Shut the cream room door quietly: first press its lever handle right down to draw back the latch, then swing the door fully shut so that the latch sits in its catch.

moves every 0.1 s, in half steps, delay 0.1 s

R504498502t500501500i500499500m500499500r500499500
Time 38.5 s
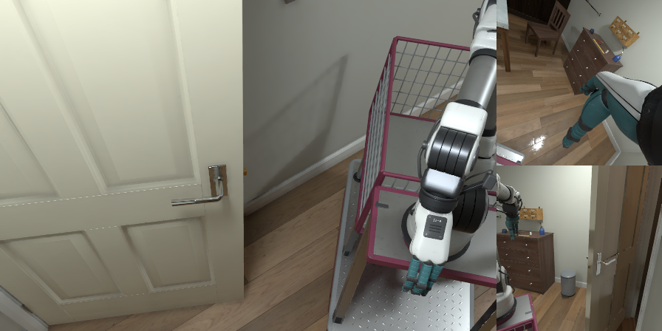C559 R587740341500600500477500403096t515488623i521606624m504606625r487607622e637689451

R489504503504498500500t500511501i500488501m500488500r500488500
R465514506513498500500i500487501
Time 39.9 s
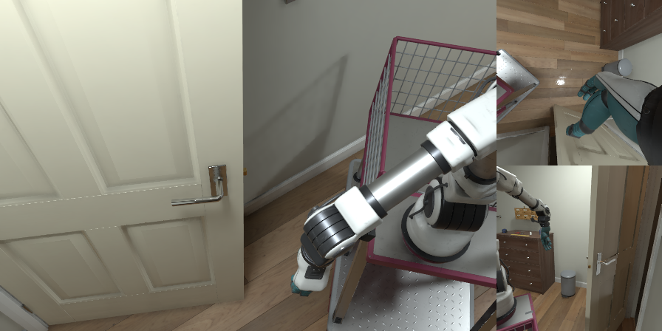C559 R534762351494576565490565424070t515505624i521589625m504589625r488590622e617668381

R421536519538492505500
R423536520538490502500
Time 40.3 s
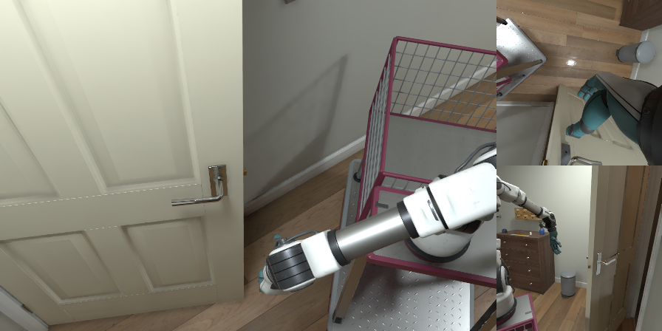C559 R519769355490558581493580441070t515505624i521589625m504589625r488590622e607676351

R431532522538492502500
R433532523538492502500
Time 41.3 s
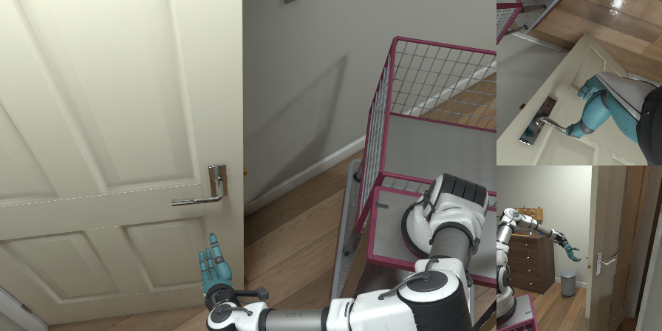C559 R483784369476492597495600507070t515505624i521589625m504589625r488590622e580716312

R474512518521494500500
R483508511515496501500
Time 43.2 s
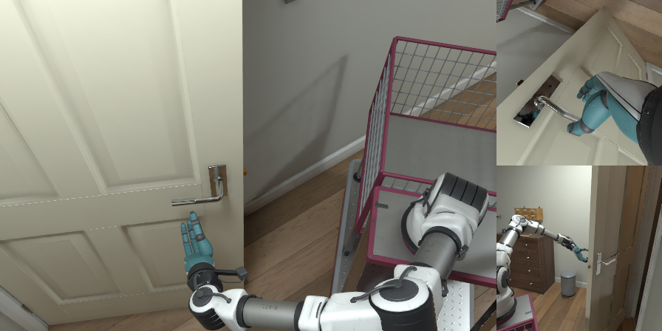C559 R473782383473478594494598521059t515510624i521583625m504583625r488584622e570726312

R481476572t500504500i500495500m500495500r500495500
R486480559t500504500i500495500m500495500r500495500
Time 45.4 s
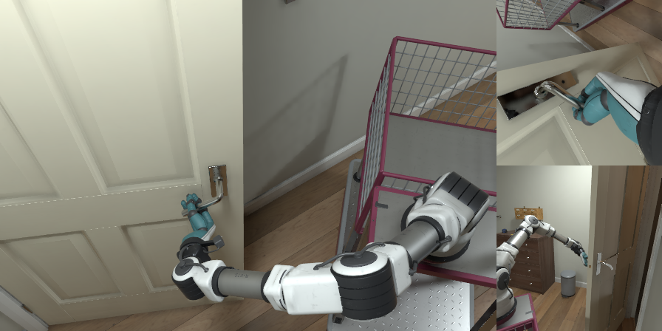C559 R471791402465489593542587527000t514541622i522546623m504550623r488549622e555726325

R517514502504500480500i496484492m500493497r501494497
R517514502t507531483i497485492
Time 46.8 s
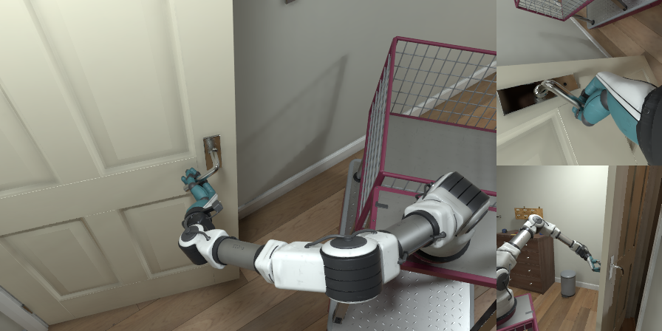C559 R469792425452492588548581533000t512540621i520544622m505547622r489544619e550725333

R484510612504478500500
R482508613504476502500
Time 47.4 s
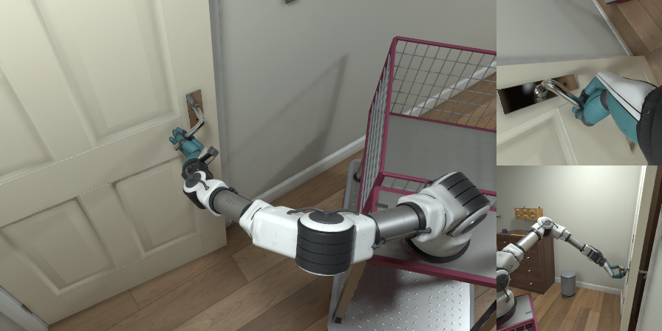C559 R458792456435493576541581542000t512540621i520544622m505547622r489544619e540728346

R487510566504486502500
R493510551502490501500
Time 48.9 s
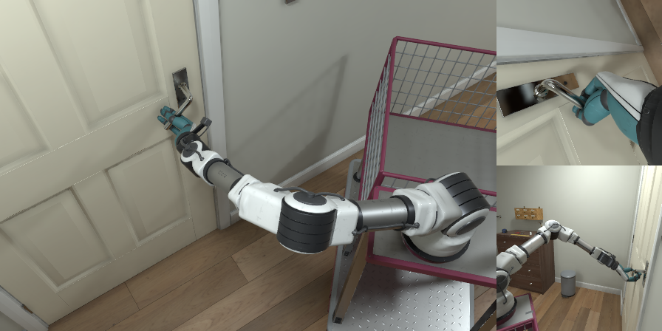C559 R449792472428491569532584544000t511542621i520546623m504551623r488547621e532732359

R491466491482496533500t501446499i502554498m500540500r500542499
R491464495480498532500t503457491i501552493m501531498r502520497
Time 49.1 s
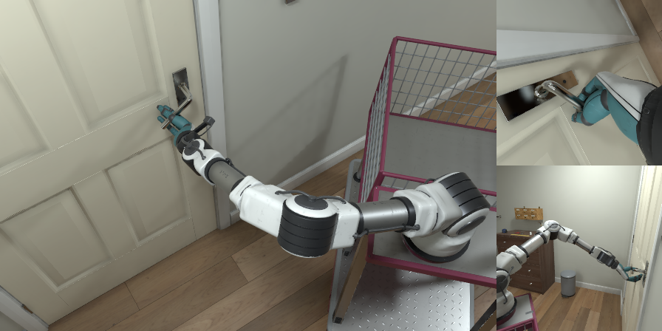C559 R449790471429487569522589539035t514519627i521562628m504576628r485582627e533732357

R493462496480500532500t503473490i499544488m501520495r502511497
R497462494482500533500t502483492i499532487m500508498
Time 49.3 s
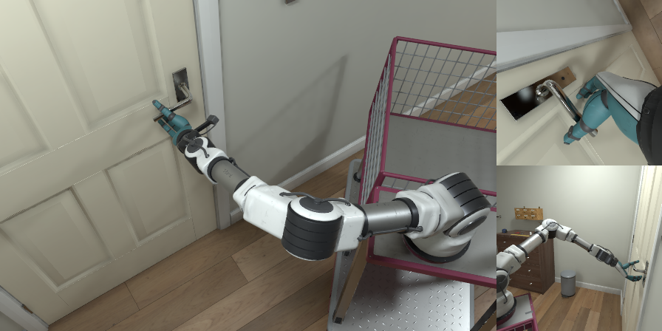C559 R448786469430485570513594533094t515487623i521592627m504600627r486600624e535730356

R503460486482498533500t501503502i499507497m500502500
R515466481483498532500t499512506i500490505m500497501
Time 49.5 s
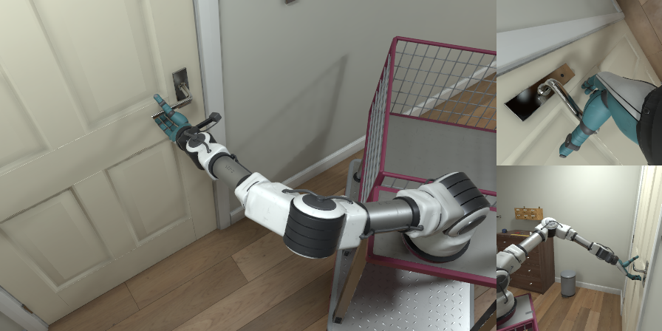C559 R448783469432482571502596526096t517474617i521618618m504610624r487605623e536728355

R533480465488500523500t498514507i501485508
R549498444492500514500
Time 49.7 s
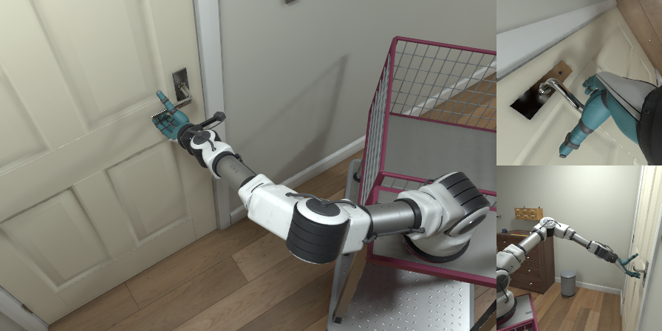C559 R449779467434479572491598520096t517479620i520617619m504608625r487607622e537728352

R562512429
R565516431
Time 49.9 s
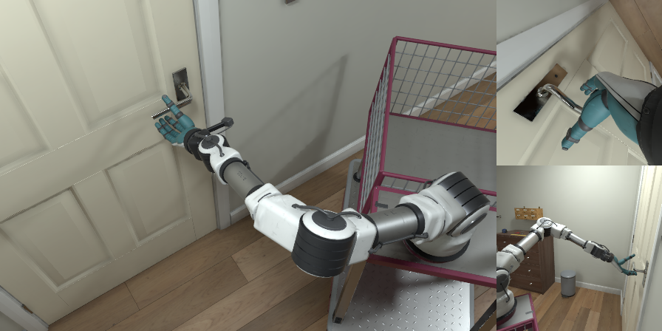C559 R453779461435478573486598517096t515486622i521607624m504607625r487607622e540729344

R557516438
R547512451e532512445
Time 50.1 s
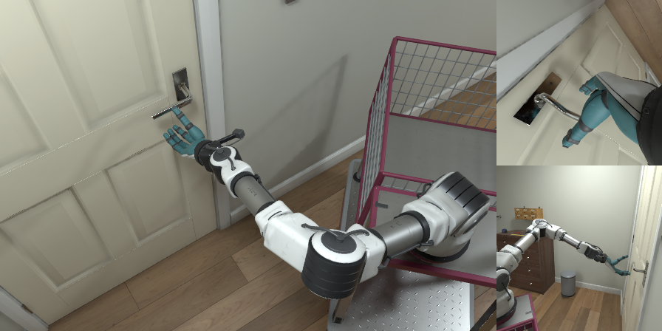C559 R458781455435478573485598517096t515488623i521605624m504607625r487607622e544731335

R534510464
R525506475
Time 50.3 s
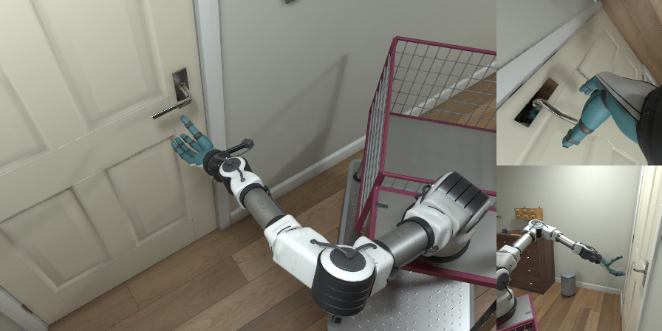C559 R464783448435478573485598517096t515488623i521605624m504607625r487607622e548733329

R514502487
hold
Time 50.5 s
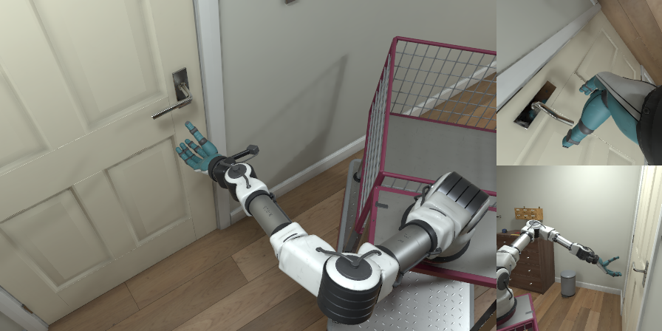C559 R467784446435478573485597517096t515488623i521605624m504607625r487607622e550733326

hold
hold
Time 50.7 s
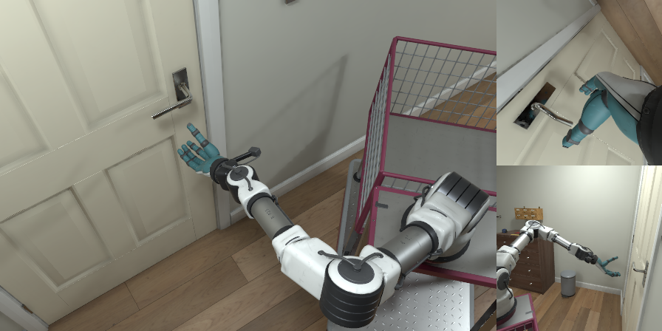C559 R468784444435478573486597517096t515488623i521605624m504607625r487607622e550734325

hold
hold
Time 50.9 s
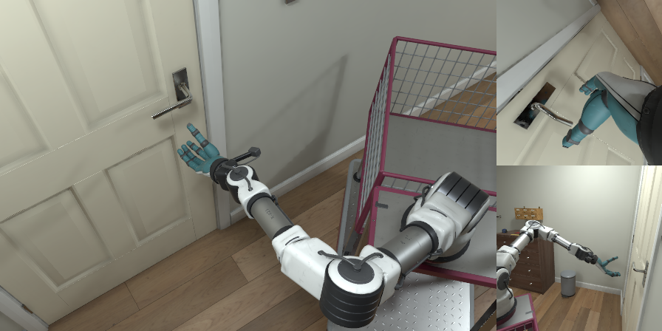C559 R468784444435478573486597517096t515488623i521605624m504607625r487607622e550734325

hold
hold
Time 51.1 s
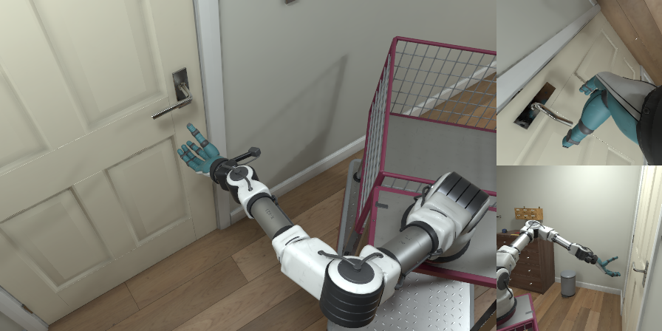C559 R468784444435478573486597517096t515488623i521605624m504607625r487607622e550734325

hold
hold
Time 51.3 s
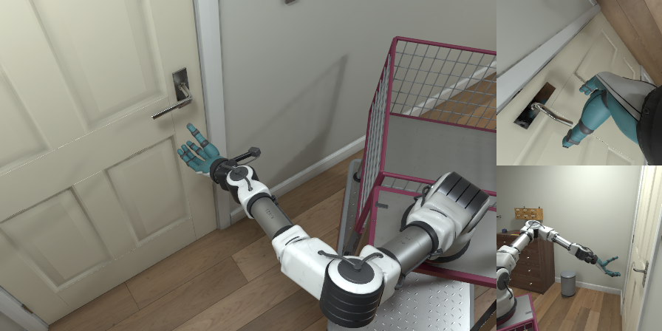C559 R468784444435478573486597517096t515488623i521605624m504607625r487607622e550734325

hold
hold
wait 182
done
